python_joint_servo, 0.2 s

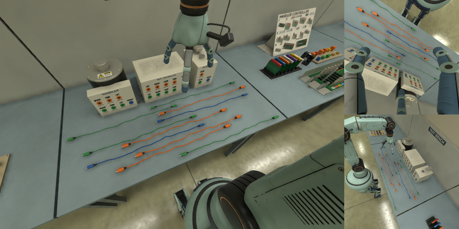R joints -2 -10 97 0 86 -88, 345 9 412, 0 0 -100, 0 100 0, 142, tips 0 -82 147, 71 41 147, -71 41 147. Torso joints 280. Base. Head -22 55. Camera 39 183 670, 53 -21 -82, -38 -93 0
arm.servo_j([-0.028, -0.174, 1.688, -0.004, 1.495, -1.542])
arm.gripper.move(0.142)
arm.move_thumb(0.000, -0.082, 0.147)
arm.move_index(0.071, 0.041, 0.147)
arm.move_middle(-0.071, 0.041, 0.147)
torso.move(0.280)
base.move(0.000, 0.000, 0.000)
head.move(-0.385, 0.961)

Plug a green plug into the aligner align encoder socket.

arm.servo_j([-0.023, -0.170, 1.687, 0.005, 1.489, -1.540])
